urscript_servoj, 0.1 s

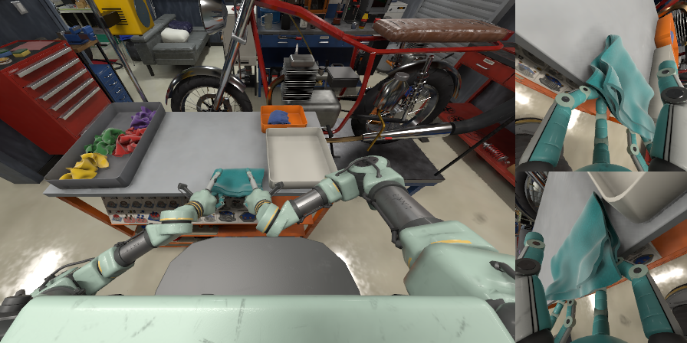R joints 66 16 -115 121 34 -105 -44, 451 20 901, 74 25 -62, -58 -20 -79, 62, tips 0 -93 142, 10 6 147, -10 6 147. L joints 10 41 -45 132 23 -77 -112, 449 159 901, 75 -23 -62, 59 -18 79, 61, tips 0 93 142, 10 -6 147, -10 -6 147. Torso joints 460. Base. Head 0 52. Camera 100 1 1489, 61 0 -79, 0 -100 0
servoj([1.1496, 0.2846, -2.0123, 2.1165, 0.5929, -1.8318, -0.7603]) # right
rq_move(144) # right
set_thumb([0.000, -0.093, 0.142]) # right
set_index([0.010, 0.006, 0.147]) # right
set_middle([-0.010, 0.006, 0.147]) # right
servoj([0.1827, 0.7220, -0.7914, 2.2952, 0.4034, -1.3462, -1.9606]) # left
rq_move(145) # left
set_thumb([0.000, 0.093, 0.142]) # left
set_index([0.010, -0.006, 0.147]) # left
set_middle([-0.010, -0.006, 0.147]) # left
set_torso([0.460])
set_base([0.000, 0.000, 0.0000])
set_head([0.0000, 0.9067])

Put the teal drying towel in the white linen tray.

servoj([1.1543, 0.2858, -2.0132, 2.1094, 0.5894, -1.8186, -0.7647]) # right
servoj([0.1899, 0.7233, -0.7908, 2.2896, 0.4090, -1.3419, -1.9629]) # left
set_index([0.010, -0.005, 0.147]) # left
set_base([0.000, 0.000, 0.0001])
set_head([-0.0010, 0.9068])
